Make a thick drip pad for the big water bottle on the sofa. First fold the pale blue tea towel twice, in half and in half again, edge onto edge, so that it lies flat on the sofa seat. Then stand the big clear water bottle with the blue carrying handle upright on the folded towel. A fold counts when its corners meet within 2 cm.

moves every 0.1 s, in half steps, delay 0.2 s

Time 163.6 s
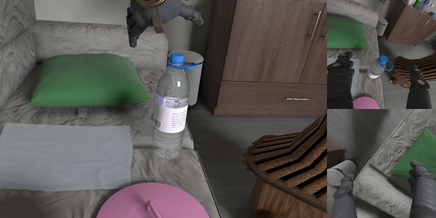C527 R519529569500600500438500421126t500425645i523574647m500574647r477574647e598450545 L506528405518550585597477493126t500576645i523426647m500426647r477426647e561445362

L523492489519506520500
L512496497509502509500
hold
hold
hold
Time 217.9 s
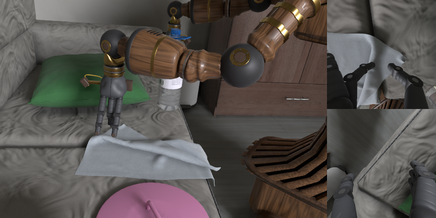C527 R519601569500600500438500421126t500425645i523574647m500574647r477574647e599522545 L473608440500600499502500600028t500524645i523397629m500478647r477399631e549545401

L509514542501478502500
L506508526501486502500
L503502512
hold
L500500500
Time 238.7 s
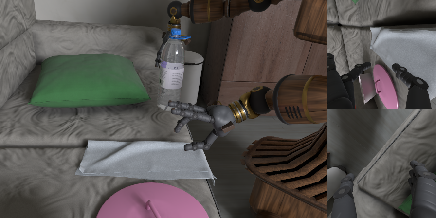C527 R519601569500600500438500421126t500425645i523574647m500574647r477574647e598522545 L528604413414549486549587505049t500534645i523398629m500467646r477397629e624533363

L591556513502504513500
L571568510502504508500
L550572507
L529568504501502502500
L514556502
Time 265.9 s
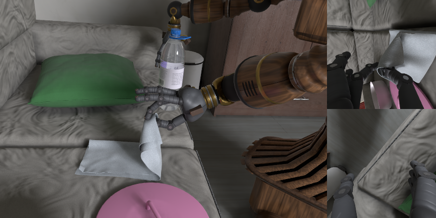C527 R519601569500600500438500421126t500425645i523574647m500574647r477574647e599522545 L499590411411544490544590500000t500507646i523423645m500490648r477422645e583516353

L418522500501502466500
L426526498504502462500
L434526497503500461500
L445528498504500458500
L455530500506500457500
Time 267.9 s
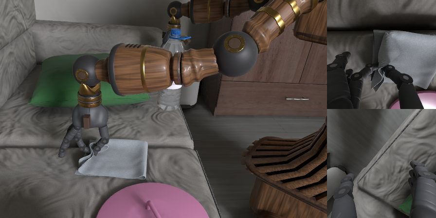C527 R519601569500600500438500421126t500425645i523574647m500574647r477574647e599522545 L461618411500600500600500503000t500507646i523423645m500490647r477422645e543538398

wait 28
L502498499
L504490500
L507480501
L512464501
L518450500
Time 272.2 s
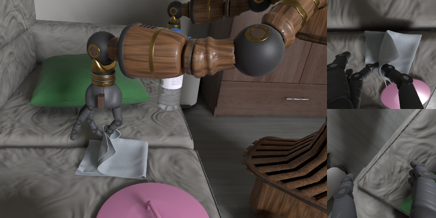C527 R519601569500600500438500422126t500425645i523574647m500574647r477574647e599522545 L470605411500600500600500503000t500507646i523423645m500491647r477422645e549531381

L487542500
L491534500
L493524499
L495514498
hold
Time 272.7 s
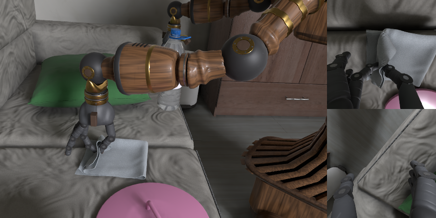C527 R519601569500600500438500421126t500425645i523574647m500574647r477574647e599522545 L465616411501600500600499503000t500507646i523423645m500491647r477422645e547538393

L500500500
L500500500
hold
hold
hold
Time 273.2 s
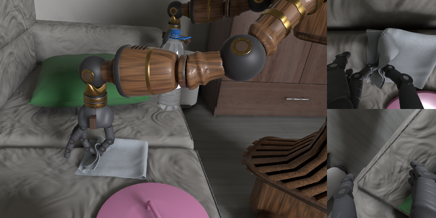C527 R519601569500600500438500421126t500425645i523574647m500574647r477574647e599522545 L465618411500600500600500503000t500507646i523423645m500491647r477422645e547539394

L500498500
hold
L500498500
L503490501501500497500
L507480501502500495500
L514464502503500492500
L523448502505500487500
L532434502508500480500
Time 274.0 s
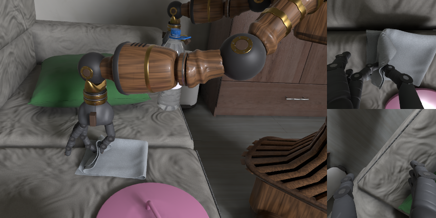C527 R519601569500600500438500421126t500425645i523574647m500574647r477574647e599522545 L466615411503600501600497503000t500507646i523423645m500490647r477422645e546538394

L539430503509500478500
L546428504510500475500
L551430504512500474500
L555434504511500477500
L561440506509500478500
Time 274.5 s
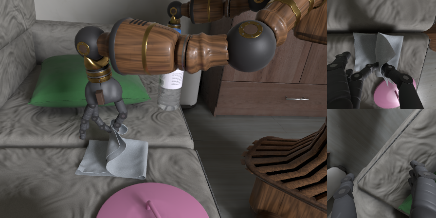C527 R519601569500600500438500421126t500425645i523574647m500574647r477574647e599522545 L477597412521597508598479502000t500507646i523423645m500491647r477422645e546530384

L565448506507500479500
L568456507506500479500
L565468506505500482500
L559480507504500485500
L542488504502498490500
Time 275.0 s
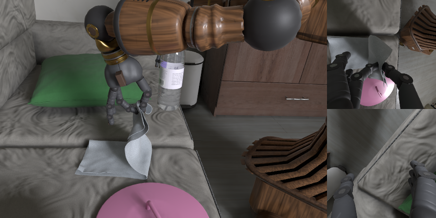C527 R519601569500600500438500421126t500425645i523574647m500574647r477574647e599522545 L494583414538591514592461499000t500507646i523423645m500491647r477422645e548515371

L526494503502498495500
L513498500501500497500
hold
hold
hold
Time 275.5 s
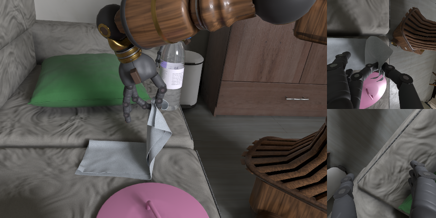C527 R519601569500600500438500421126t500425645i523574647m500574647r477574647e599522545 L502581415544589515590456499000t500507646i523423645m500491647r477422645e548503365

hold
hold
hold
L495504498497494499500
L486510498496488497500
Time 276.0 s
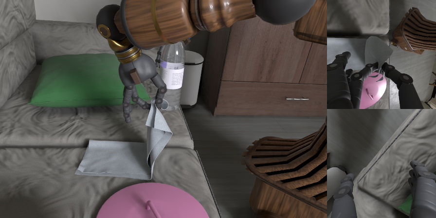C527 R519601569500600500438500421126t500425645i523574647m500574647r477574647e599522545 L502581415544589515590456499000t500507646i523423645m500491647r477422645e548503365

L474522497492480497500
L464532495488472497500
L455540495485468496500
L451544495483466497500
L449546496484466499500
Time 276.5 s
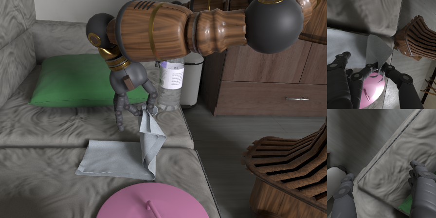C527 R519601569500600500438500421126t500425645i523574647m500574647r477574647e599522545 L496586414543589516587454518000t500507646i523423645m500491647r477422645e549517371

L451544495486470503500
L455540495487478506500
L460536495490484507500
L471526496494488505500
L483516497495494504500
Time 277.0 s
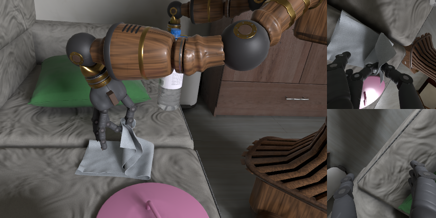C527 R519601569500600500438500421126t500425645i523574647m500574647r477574647e599522545 L483598413539591517578458546000t500507646i523423645m500491647r477422645e544531387

L492506497
L497500499
hold
hold
hold
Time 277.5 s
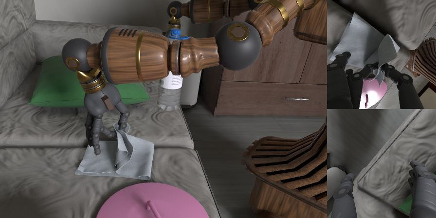C527 R519601569500600500438500421126t500425645i523574647m500574647r477574647e599522545 L479601413536592516577461550000t500507646i523423645m500491647r477422645e542532392

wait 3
L496504500501504502500
L488510499502508504500
L481518498504518507500
L474526497503526510500
L468532498503532514500
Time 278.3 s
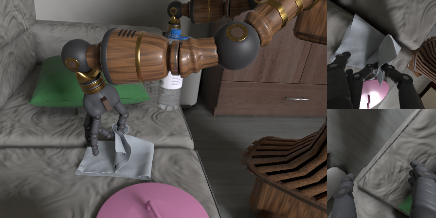C527 R519601569500600500438500421126t500425645i523574647m500574647r477574647e599522545 L478603412535592515579462548000t500507646i523423645m500491647r477422645e541533394

L466534499504536518500
L467534496502538521500
L470532497498534523500
L475528499495528522500
L478524500495522518500
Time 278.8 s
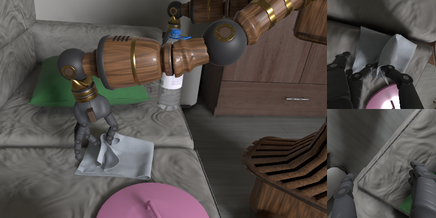C527 R519601569500600500438500421126t500425645i523574647m500574647r477574647e599522545 L469611411526596509594473520000t500507646i523423645m500490647r477422645e537534402

L484516499495514513500
L491508500495506509500
L496504500
L497500499499502503500
hold
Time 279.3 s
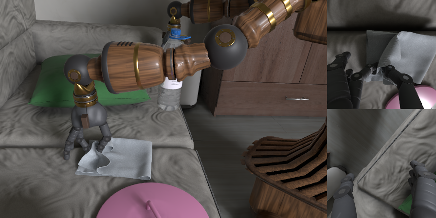C527 R519601569500600500438500421126t500425645i523574647m500574647r477574647e599522545 L464617411513599501599487503000t500507646i523423645m500490647r477422645e539537404

L502500499500500500500
hold
hold
hold
L500498500
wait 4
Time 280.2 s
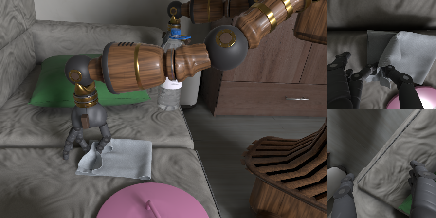C527 R519601569500600500438500421126t500425645i523574647m500574647r477574647e599522545 L464617411512599501599488503000t500507646i523423645m500490647r477422645e539537404

hold
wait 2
Lt500481490i500499500m500528486
Lt500489494i500493497m500518491r500492496
L500500500t500504498i500482490m500501497r500486492
R500500500 Lt500514499i500482489m500491499r500482489
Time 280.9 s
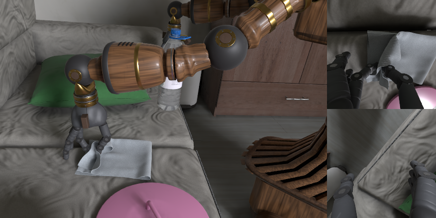C527 R519601569500600500438500422126t500425645i523574647m500574647r477574647e599522545 L464617411512599501599488502000t500507646i523422645m500490648r477422645e539537404

R500498500 L502498499t500515499i500487491m500488500r500484489
L502498499i500490492m500489501r500488491
Lt500506500m500495500r500493494
Lt500502500m500499500
hold
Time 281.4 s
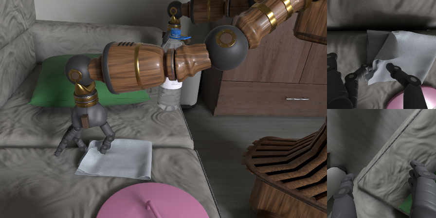C527 R519601569500600500438500421126t500425645i523574647m500574647r477574647e598521545 L464617411512599501599488503023t500521645i523401632m500480647r477400631e539537403

Li500499499
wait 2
L497500504504502503500
L495500509509506509500
R500500500 L495500512513510514500
L494502514515512517500
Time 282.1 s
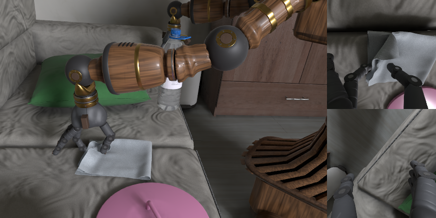C527 R519601569500600500438500421126t500425645i523574647m500574647r477574647e599522545 L463618412510599503599489501024t500522645i523398629m500480647r477398629e539537403

L490500520514514520500
L491498522512516521500
L489496523510516520500
L488496521507516519500
L486494520503514516500
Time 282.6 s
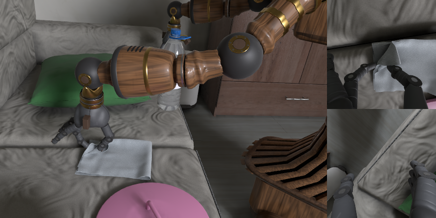C527 R519601569500600500438500422126t500425645i523574647m500574647r477574647e598521545 L461618417494599514599507488024t500522645i523398629m500480647r477398629e545538395

L484494517501512515500
L481496516501510515500
L481496516501508515500
L478496515500508513500
L478496513499506512500
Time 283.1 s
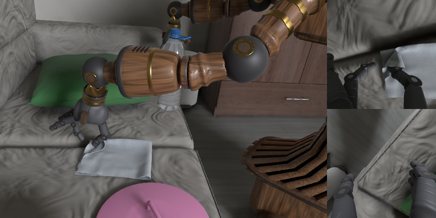C527 R519601569500600500438500421126t500425645i523574647m500574647r477574647e598521545 L456616422482597518595522476024t500522645i523398629m500480647r477398629e548539393

L477496511496504511500
L478496509496504511500
L477496507498502510500
L477496507500500509500
L477496507499500507500
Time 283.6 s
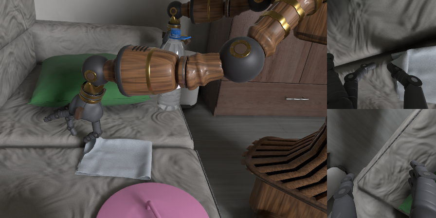C527 R519601569500600500438500421126t500425645i523574647m500574647r477574647e598521545 L449616425472594517590532471024t500522645i523398629m500480647r477398629e547541396

L478494506499500507500
L484496503499498507500
L489498501
L494498501
hold
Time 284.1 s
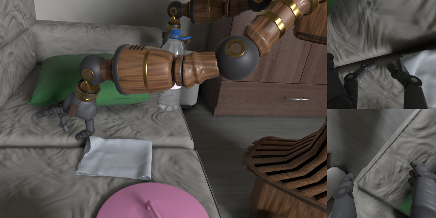C527 R519601569500600500438500421126t500425645i523574647m500574647r477574647e598521545 L444615427466593516588537472024t500522645i523398629m500480647r477398629e545541400

hold
hold
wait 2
L500494496501490497500
L500486487503478492500
L499478476505462487500
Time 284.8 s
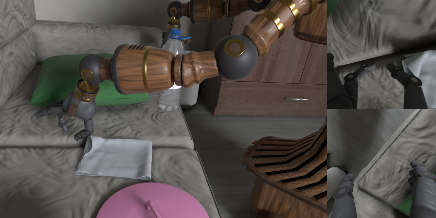C527 R519601569500600500438500421126t500425645i523574647m500574647r477574647e598521545 L443615427466593516589537473024t500522645i523398629m500480647r477398629e545541400

L502476468504446480500
L504478462504438480500
L506480457504434480500
L509488455503436483500
L508492458500440487500
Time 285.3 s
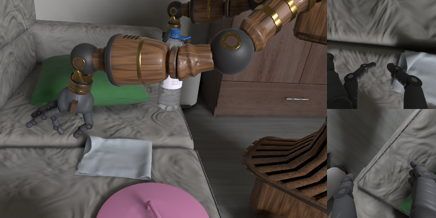C527 R519601569500600500438500421126t500425645i523574647m500574647r477574647e598521545 L444609418475597506596524517024t500522645i523398629m500480647r477398629e542538400

L508498467499454489500
L506498479501470493500
L505498491500486496500
L503500496499496498500
hold
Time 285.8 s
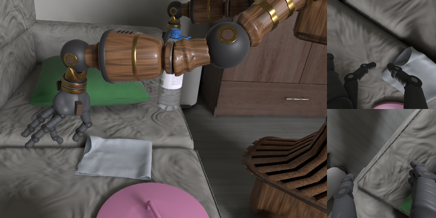C527 R519601569500600500438500421126t500425645i523574647m500574647r477574647e598521545 L446608409485599499582513556024t500522645i523398629m500480647r477398629e539535400

hold
L504500494500490500500
L507502488499476498500
L512506479498458496500
L517510472497442495500
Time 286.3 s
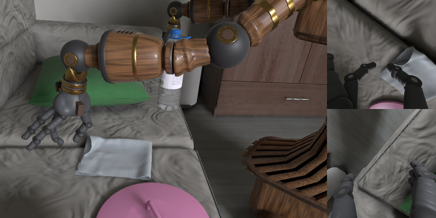C527 R519601569500600500438500421126t500425645i523574647m500574647r477574647e598521545 L447608408485599497578513561024t500522645i523398629m500480647r477398629e539535400

L522512467497432495500
L523514469496428495500
L524518471492430497500
L520520477491436500500
L516516483494452501500
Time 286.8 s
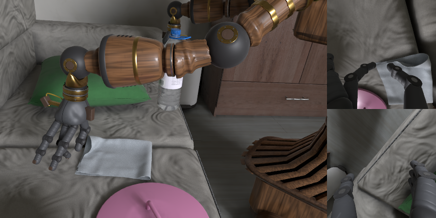C527 R519601569500600500438500421126t500425645i523574647m500574647r477574647e598521545 L452612400494599488531513594024t500522645i523398629m500480647r477398629e539535400

L510510488496468502500
L506504495498484501500
L502500499
hold
hold
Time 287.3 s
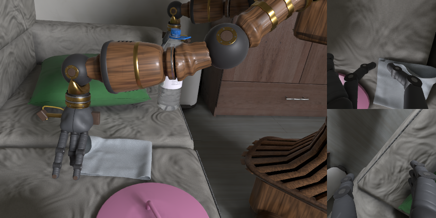C527 R519601569500600500438500421126t500425645i523574647m500574647r477574647e598521545 L455615397499598483499517598024t500522645i523398629m500480647r477398629e539535402

L500502500495500498500
L498504501492500497500
L494508501489500496500
L495512498487500495500
L496512500488500497500
L498508501489500496500
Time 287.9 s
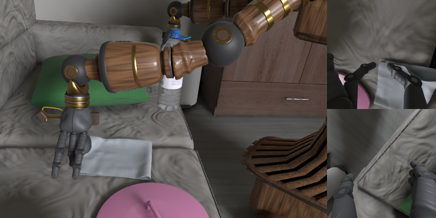C527 R519601569500600500438500421126t500425645i523574647m500574647r477574647e598521545 L455616396501597478499522597024t500522645i523398629m500480647r477398629e537535407

L499506503492500497500
L499504503495500498500
hold
hold
hold
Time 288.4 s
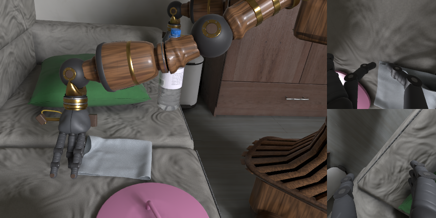C527 R519601569500600500438500421126t500425645i523574647m500574647r477574647e598521545 L454619397504595469500531595024t500522645i523398629m500480647r477398629e532533415

L500502500
hold
L501502497
L501502493
L502502490
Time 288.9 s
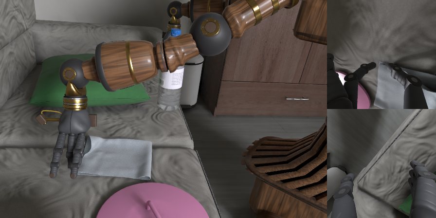C527 R519601569500600500438500421126t500425645i523574647m500574647r477574647e598521545 L454619397504595469500531595024t500522645i523398629m500480647r477398629e532533416

L502502490
L501500493
hold
hold
hold
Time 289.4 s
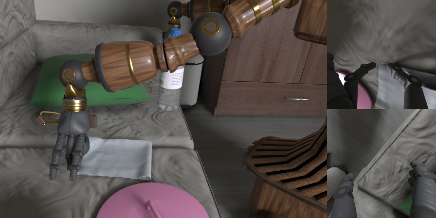C527 R519601569500600500438500421126t500425645i523574647m500574647r477574647e598521545 L454619395504595469500531595024t500522645i523398629m500480647r477398629e532532415

L501502502
L504502507
L503500512
L503500512
L503500510
hold
L501496502
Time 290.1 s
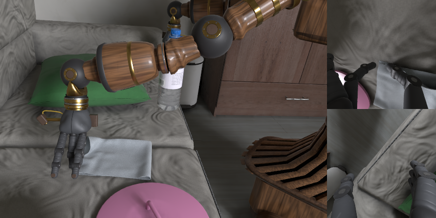C527 R519601569500600500438500421126t500425645i523574647m500574647r477574647e598521545 L455619397504595469500531595023t500521645i523398629m500480647r477398629e533534415

L501492502t500502501
L497488504
L492488506t500501500
L494490505
hold
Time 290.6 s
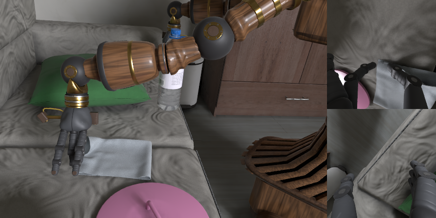C527 R519601569500600500438500421126t500425645i523574647m500574647r477574647e598521545 L454618398504595469500531595024t500522645i523398629m500480647r477398629e534535414

hold
L499506498
L498512496
L497512499
L498508501
